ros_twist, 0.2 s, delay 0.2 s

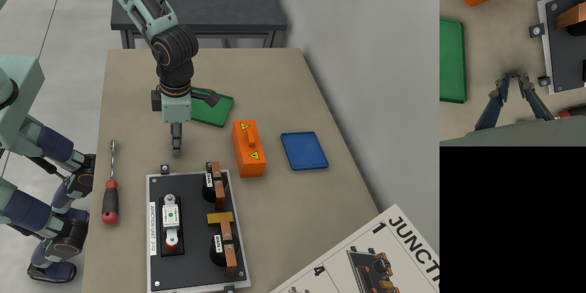R 505 -84 24, 0 0 -100, 14 -99 0, 21. Camera 555 -620 674, 7 63 -77, 100 0 9

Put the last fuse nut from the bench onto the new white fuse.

twist: {linear: {x: 0.000, y: 0.000, z: 0.000}, angular: {x: 0.00, y: 0.00, z: 0.00}}
gripper: {position: 0.000}
